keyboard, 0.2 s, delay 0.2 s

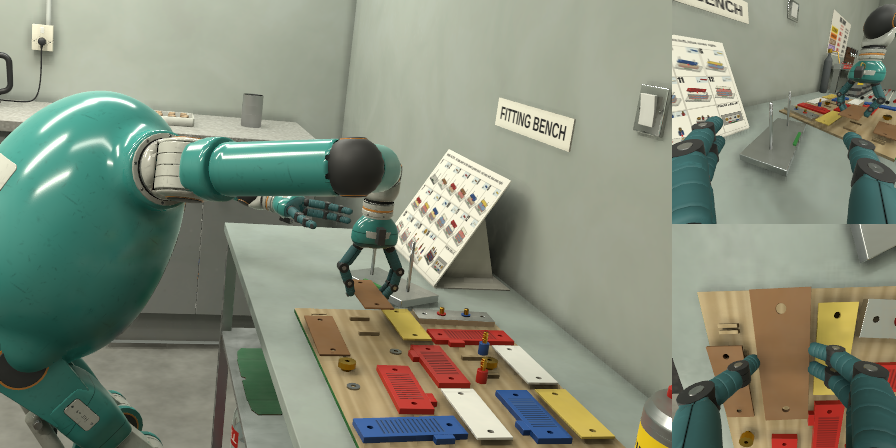R 117 502 1542, 0 100 0, 97 0 24, 51, tips 0 -35 145, 12 34 147, -12 33 147. L 32 454 1878, 84 8 -54, -54 0 -84, 126, tips 0 75 145, 12 -74 147, -12 -74 147. Base. Camera 583, 3 24 97, 99 -11 0

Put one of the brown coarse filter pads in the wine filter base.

R> d2 r18 w22 q3 x14
